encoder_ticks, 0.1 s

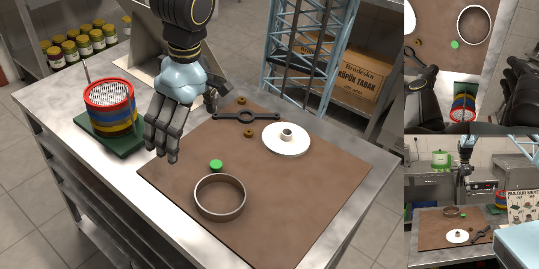R joints -13 54 -15 75 15 53 -1, 873 55 201, 0 0 -100, 100 -7 0, 149, tips 0 -88 176, 30 85 178, 0 85 178, -30 85 178. Torso joints 668. Base. Camera 1326 393 718, -60 -40 -69, -55 84 -1
1903,2658,1876,2904,2219,2650,2033,149,0,-88,176,30,85,178,0,85,178,-30,85,178,668,0,0,2048

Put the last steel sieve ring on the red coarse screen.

1870,2690,1874,2875,2228,2649,2094,149,0,-88,176,30,85,178,0,86,178,-30,85,178,668,0,0,2048
